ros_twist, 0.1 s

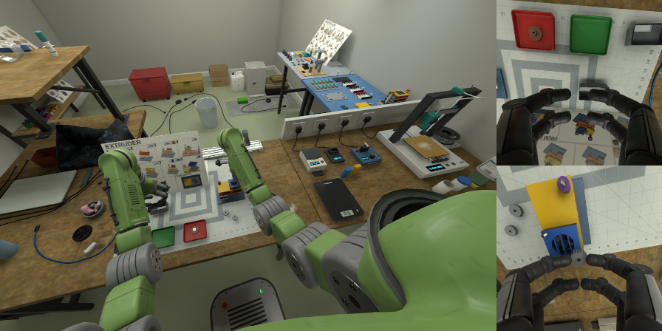R 576 -127 111, -2 -12 -99, 97 -23 1, 18, tips 18 -17 131, 18 17 131, -18 9 128, -18 -8 128. L 543 250 140, 0 -4 -100, 2 100 -4, 22, tips 18 19 131, 18 -19 131, -18 -19 131, -18 19 131. Base. Camera 107 -22 789, 60 -19 -78, -29 -96 0

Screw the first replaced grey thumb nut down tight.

right_twist: {linear: {x: -0.019, y: 0.010, z: -0.005}, angular: {x: -0.01, y: 0.03, z: -1.12}}
right_gripper: {position: 0.003}
right_thumb: {thumb_x: 0.008, thumb_y: -0.010, thumb_z: 0.008}
right_index: {index_x: 0.000, index_y: 0.011, index_z: 0.009}
right_middle: {middle_x: 0.000, middle_y: 0.010, middle_z: 0.005}
right_ring: {ring_x: 0.000, ring_y: -0.010, ring_z: 0.005}
left_twist: {linear: {x: 0.000, y: 0.000, z: 0.000}, angular: {x: 0.00, y: 0.00, z: 0.00}}
left_gripper: {position: 0.022}
left_thumb: {thumb_x: 0.000, thumb_y: 0.000, thumb_z: 0.000}
left_index: {index_x: 0.000, index_y: 0.000, index_z: 0.000}
left_middle: {middle_x: 0.000, middle_y: 0.000, middle_z: 0.000}
left_ring: {ring_x: 0.000, ring_y: 0.000, ring_z: 0.000}
cmd_vel: {linear: {x: 0.000, y: 0.000}, angular: {z: 0.00}}
